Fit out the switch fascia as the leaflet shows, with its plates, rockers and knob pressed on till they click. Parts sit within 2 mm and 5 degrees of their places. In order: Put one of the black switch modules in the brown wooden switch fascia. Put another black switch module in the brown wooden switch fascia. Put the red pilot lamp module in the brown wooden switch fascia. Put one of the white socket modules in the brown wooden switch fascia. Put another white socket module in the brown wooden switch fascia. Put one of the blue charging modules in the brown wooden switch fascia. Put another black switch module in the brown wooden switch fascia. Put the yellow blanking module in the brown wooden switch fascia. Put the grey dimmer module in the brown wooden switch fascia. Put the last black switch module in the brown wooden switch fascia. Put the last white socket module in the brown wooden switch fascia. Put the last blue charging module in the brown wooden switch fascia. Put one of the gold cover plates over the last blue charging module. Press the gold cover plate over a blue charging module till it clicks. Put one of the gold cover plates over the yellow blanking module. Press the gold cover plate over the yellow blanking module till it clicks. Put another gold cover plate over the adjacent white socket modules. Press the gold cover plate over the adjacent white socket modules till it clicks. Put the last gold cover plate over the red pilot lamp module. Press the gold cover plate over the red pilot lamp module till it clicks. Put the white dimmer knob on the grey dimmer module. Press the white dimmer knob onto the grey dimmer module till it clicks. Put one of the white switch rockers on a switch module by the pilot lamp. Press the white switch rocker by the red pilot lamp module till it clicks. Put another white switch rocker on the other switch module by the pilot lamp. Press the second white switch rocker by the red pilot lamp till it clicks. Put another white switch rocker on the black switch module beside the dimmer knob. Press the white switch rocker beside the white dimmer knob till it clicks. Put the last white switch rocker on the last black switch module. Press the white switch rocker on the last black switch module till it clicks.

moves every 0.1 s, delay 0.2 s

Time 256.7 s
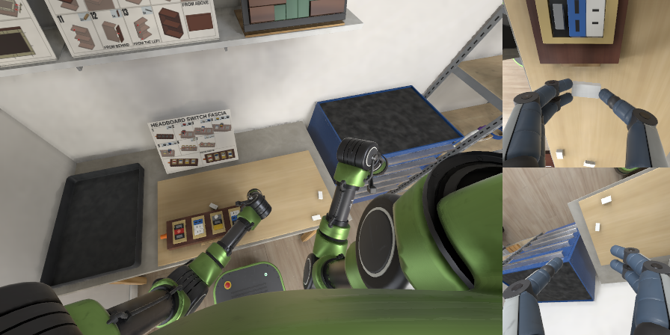C559 R593657335515597520401514502070t500456645i512543647m488543646e548656256 L501729331500600500482500598038t500527645i512472647m488473647e453654246 E486559

L427499474500457501500
L426500474500455501500
L426500474500455501500
L426500474499455501500
L426500474499455501500
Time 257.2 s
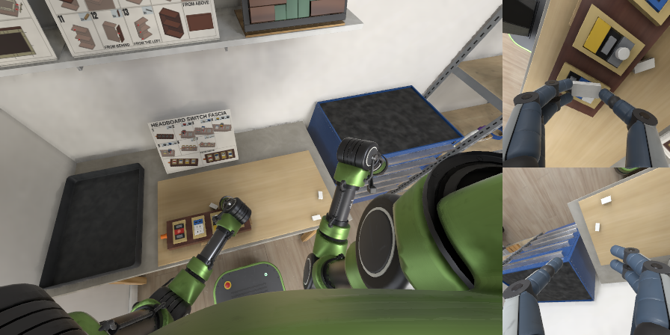C559 R593657335515597520401515502070t500456645i512543647m488543646e549656256 L473726321501600501433500574038t500527645i512472647m488473647e443656234 E486559

L426501474499455501500
L426501474500457501500
L426500473500460501500
L431501475500466501500
L439503477500472501500
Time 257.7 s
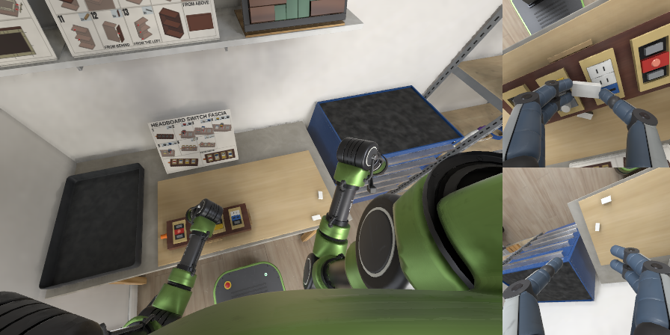C559 R593657335515597520401515502070t500456645i512543647m488543646e549656256 L442726311501600500402501518038t500527645i512472647m488473647e440655225 E486559

L452506483500480501500
L468510488499487501500
L482511493
L492508497
hold
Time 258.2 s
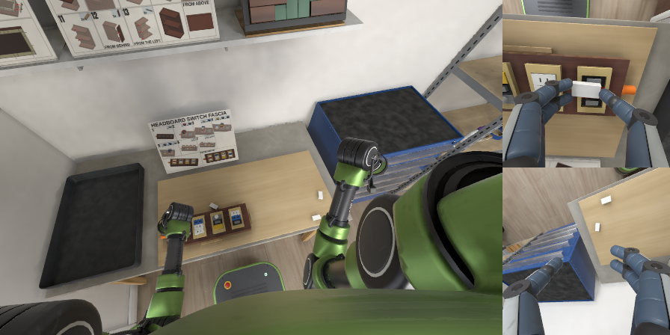C559 R593657335515597520401515502070t500456645i512543647m488543646e549656257 L418728303501600500402501479038t500527645i512472647m488473647e443655222 E486559

hold
hold
hold
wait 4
L499501499502499500500
L499503498503498500500
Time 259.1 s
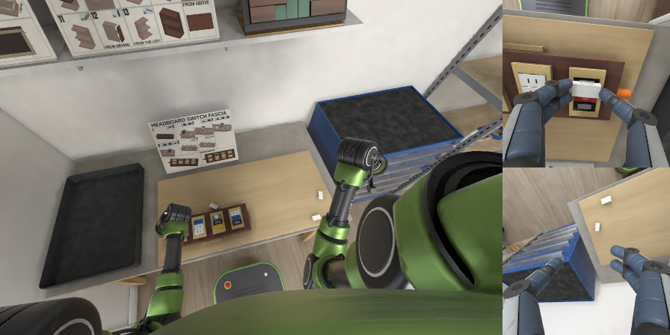C559 R593657335515597520401515502070t500456645i512543647m488543646e549656256 L416730302500600500403500477038t500527645i512472647m488473647e443655223 E486559

L499505498
L500506499502498501500
L500506499
L500505499
L500503499500500500500
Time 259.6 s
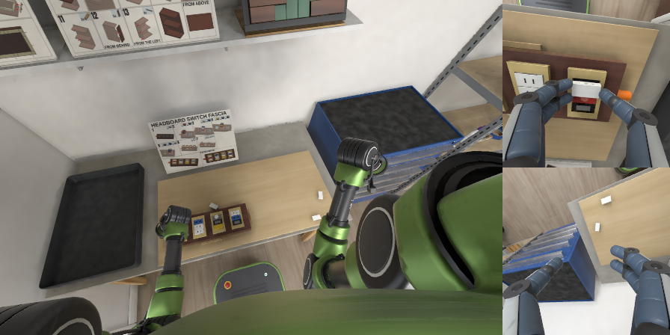C559 R593657335515597520401515502070t500456645i512543647m488543646e549656257 L416732302500600502403500475038t500527645i512472647m488473647e443655222 E486559

hold
hold
L500500499
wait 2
Lt500498499i500503499m500503499
Lt500501500i500501500m500501500
Lt500501500i500498500m500498500
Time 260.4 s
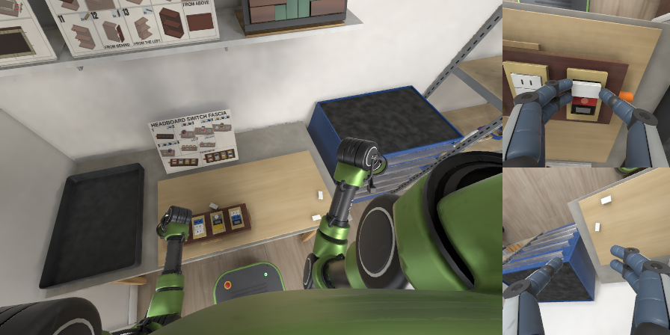C559 R593657335515597520401515502070t500456645i512543647m488543646e549656256 L416733302499600502403500475038t500527645i512472647m488473647e443655222 E486559

Lt500502500i500497500m500497500
Lt500503500i500495500m500495500
Lt500507500i500493500m500493500
Li500495500
hold
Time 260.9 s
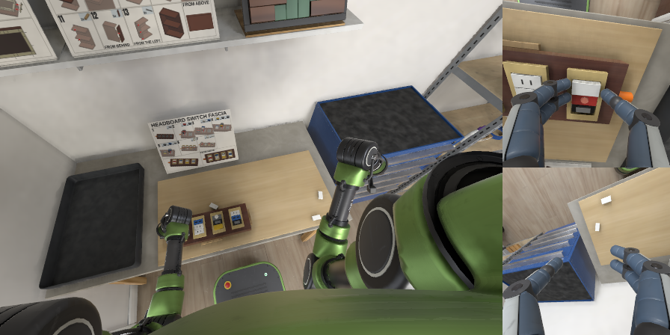C559 R593657335515597520401515502070t500456645i512543647m488543646e549656256 L416733302499600502403500475045t500531645i512469647m488470647e443655222 E486559

Lt500502500
hold
L500497499
L500492499500500499500
L503488499500500498500
L507489500500501497500
L513492502500501495500
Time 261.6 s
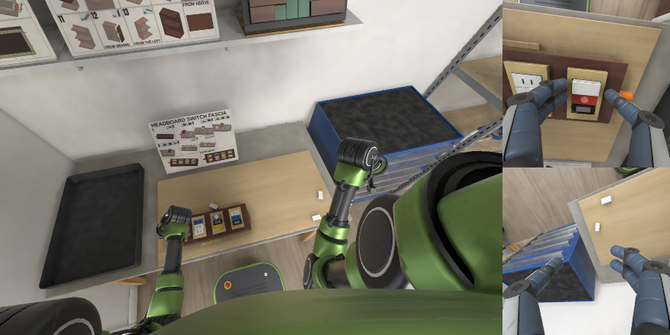C559 R593657335515597520401515502070t500456645i512543647m488543646e549656256 L416733302500600502403500475054t500536645i512465647m488465647e443655222 E486559

L520496503500501494500
L522499504500501493500
L519502503
L513504502500501496500
L507505501
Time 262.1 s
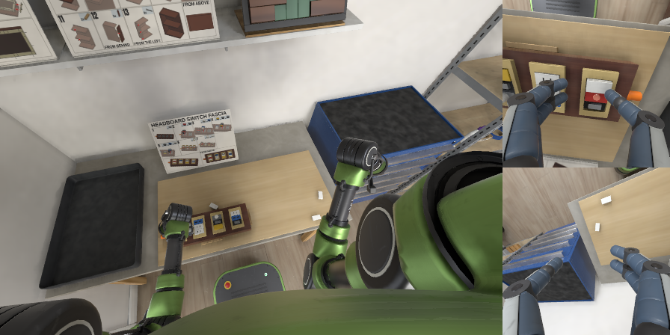C559 R593657335515597520401515502070t500456645i512543647m488543646e549656257 L422730303506600502403507476054t500536645i512465647m488465647e443655222 E486559

L503506500
L501506499
hold
L500505499
hold
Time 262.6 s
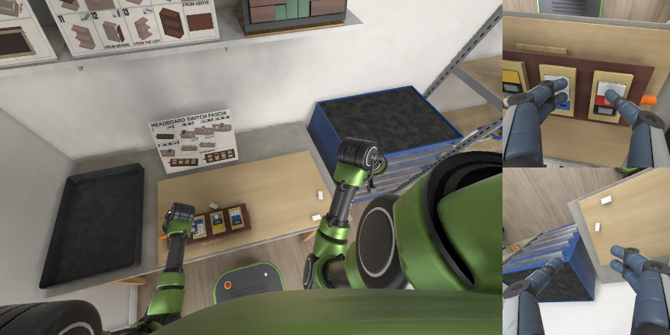C559 R593657335515597520401515502070t500456645i512543647m488543646e549656257 L425731304509600502403510477054t500536645i512465647m488465647e442655223 E486559

Lt500501501
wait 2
L501497500
L504490503
L512486512t500501501
L521485522501501499500
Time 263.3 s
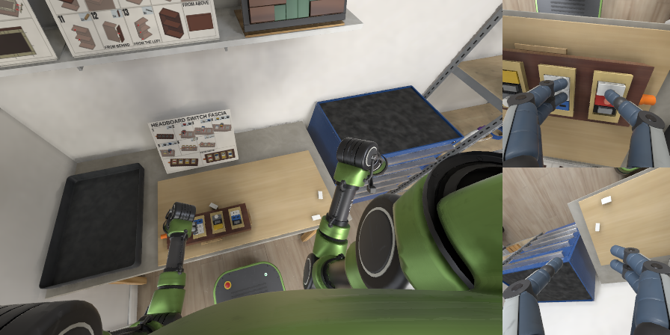C559 R593657335515597520401515502070t500456645i512543647m488543646e549656257 L425731305509600502403509477055t500536645i512465647m488465647e442655224 E486559

L532489535501502499500t500499500
L541494546501503498500
L547497553500503497500
L550499556500503497500
L549500555501503497500
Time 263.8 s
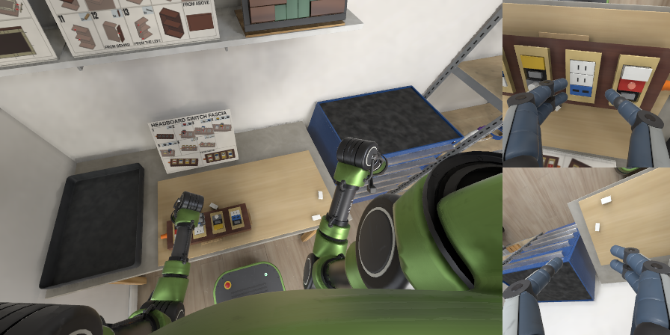C559 R593657335515597520401515502070t500456645i512543647m488543646e549656257 L435727315510599503403511479055t500537646i512465647m488465647e442656232 E486559

L546502551501503498500
L538509541501503498500
L529516531
L517521517
L508521508501501499500
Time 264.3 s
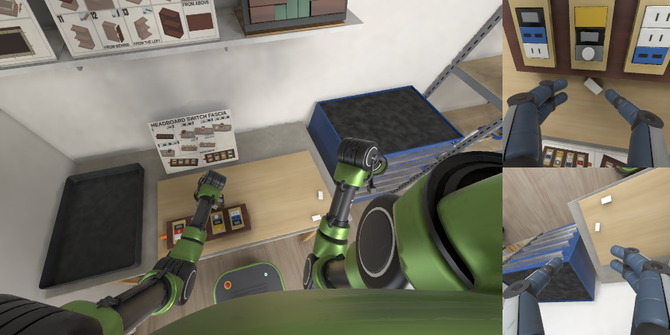C559 R593657335515597520401515502070t500456645i512543647m488543646e549656256 L455728337513599502402513483055t500537646i512465647m488465647e447652256 E486559

L502515502
hold
hold
L499500498
hold
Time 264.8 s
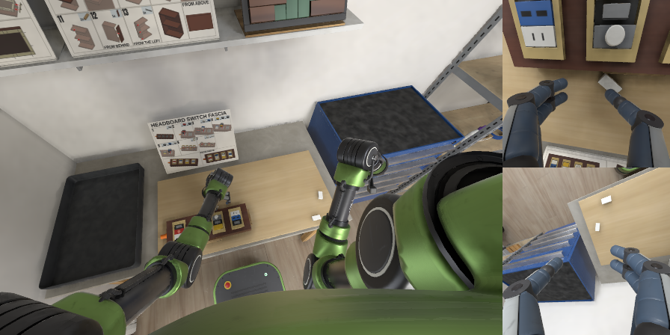C559 R593657334515597520401515502070t500456645i512543647m488543646e549656256 L460735342514599503402515485055t500537646i512465647m488465647e450650264 E486559

hold
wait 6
L499504500
L499509500499500500500
L499512500
L499511500
